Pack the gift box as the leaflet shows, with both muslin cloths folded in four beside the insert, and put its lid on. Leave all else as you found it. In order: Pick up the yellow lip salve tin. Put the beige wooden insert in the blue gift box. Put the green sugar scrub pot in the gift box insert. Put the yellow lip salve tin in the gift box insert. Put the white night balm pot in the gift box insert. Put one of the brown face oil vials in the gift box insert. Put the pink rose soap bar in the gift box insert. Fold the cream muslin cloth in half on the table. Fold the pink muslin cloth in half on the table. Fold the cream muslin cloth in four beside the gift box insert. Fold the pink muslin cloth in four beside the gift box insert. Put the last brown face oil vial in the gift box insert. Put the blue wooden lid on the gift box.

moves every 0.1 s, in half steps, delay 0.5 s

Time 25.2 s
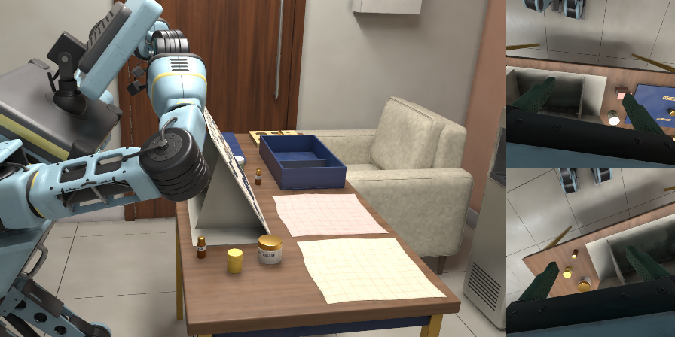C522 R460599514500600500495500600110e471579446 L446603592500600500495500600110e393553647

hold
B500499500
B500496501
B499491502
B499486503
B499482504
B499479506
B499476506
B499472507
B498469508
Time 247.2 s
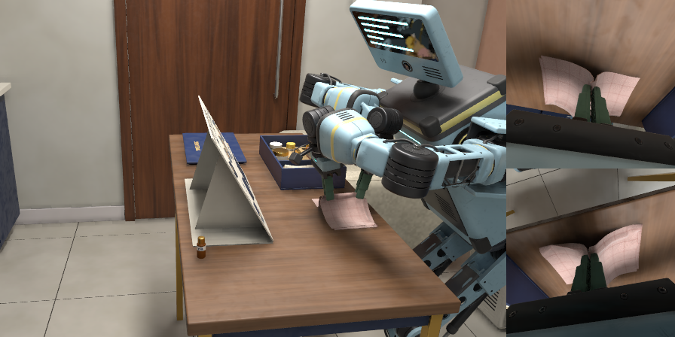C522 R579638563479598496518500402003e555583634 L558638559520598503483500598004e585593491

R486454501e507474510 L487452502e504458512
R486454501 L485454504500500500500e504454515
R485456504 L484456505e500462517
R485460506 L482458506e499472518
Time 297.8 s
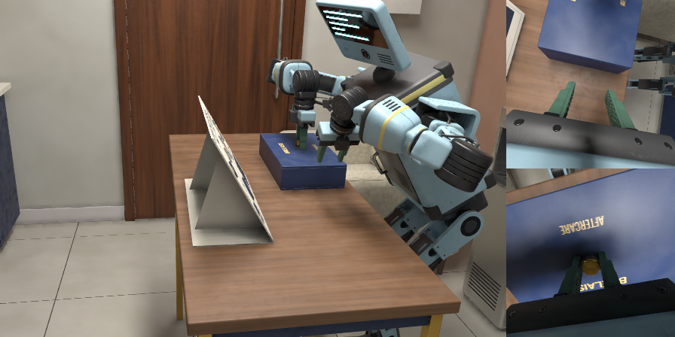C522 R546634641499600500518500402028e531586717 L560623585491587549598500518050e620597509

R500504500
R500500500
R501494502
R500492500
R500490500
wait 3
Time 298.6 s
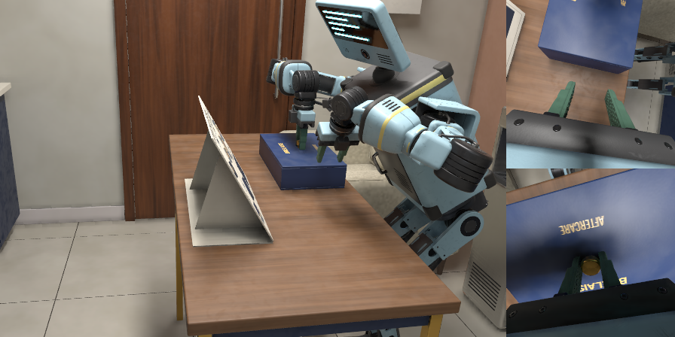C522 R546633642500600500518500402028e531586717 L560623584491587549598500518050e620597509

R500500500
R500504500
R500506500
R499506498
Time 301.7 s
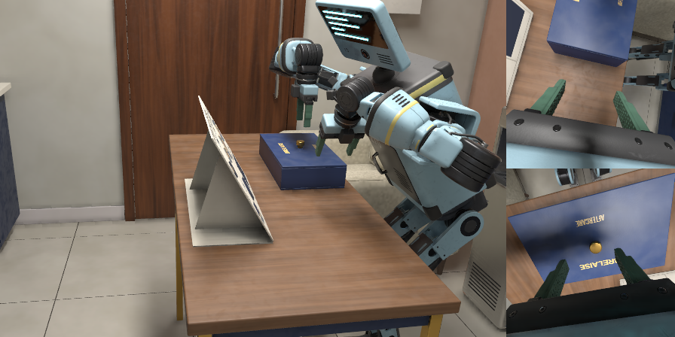C522 R547610645500600500518500402082e535571720 L561615576491587549598500518085e625596508

R501490502
L500500500
hold
hold
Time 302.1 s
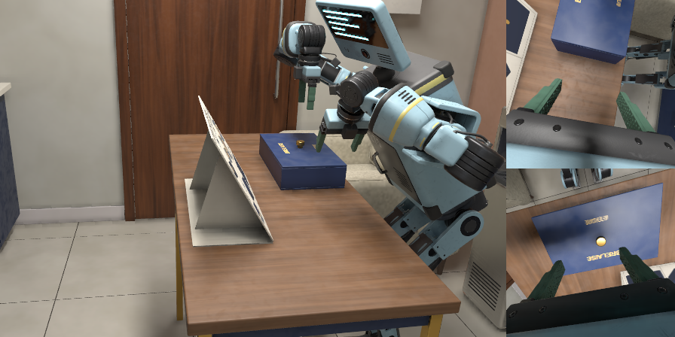C522 R548597650500600500518500402090e539565723 L562611573491587549598500518090e626596508

hold
hold
hold
hold
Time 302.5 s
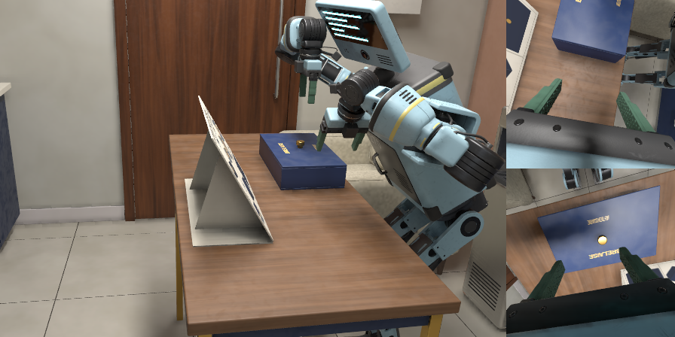C522 R548596650500600500518500402090e539564723 L562611572491587549598500518090e626596508

hold
hold
hold
hold
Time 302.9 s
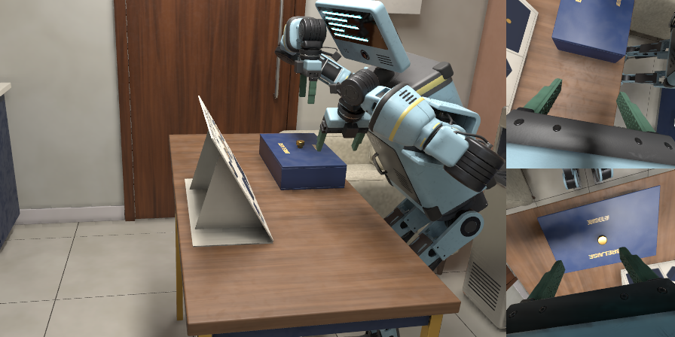C522 R548596650500600500518500402090e539564723 L562611572491587549598500518090e626596508

hold
hold
hold
hold
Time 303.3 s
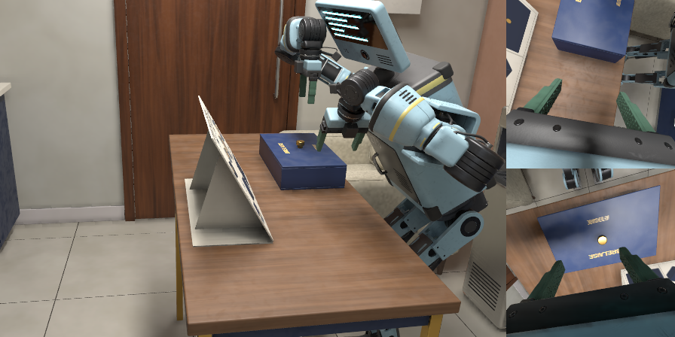C522 R548596650500600500518500402090e539564723 L562611572491587549598500518090e626596508

done
